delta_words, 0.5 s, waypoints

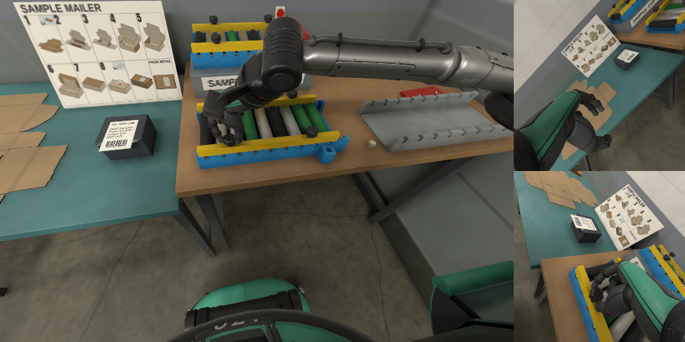R -55 299 303, 0 100 0, -77 0 64, 8, tips 3 29 124, 27 60 126, 7 45 70, -10 42 62, -22 41 56. L -586 181 22, 0 100 1, -2 1 -100, 46, tips 15 -16 124, 24 -78 126, 7 -77 125, -10 -40 66, -22 -39 59. Base. Head -10 45. Camera 1243, 2 81 58, 100 -3 0

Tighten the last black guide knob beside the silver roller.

R right 0 tipaway 0 close 8t515503499i490499499m500500500r500500500l500500500 L right 0 close 1t500499500i500500500m500500500r500500500l500500499 E499500
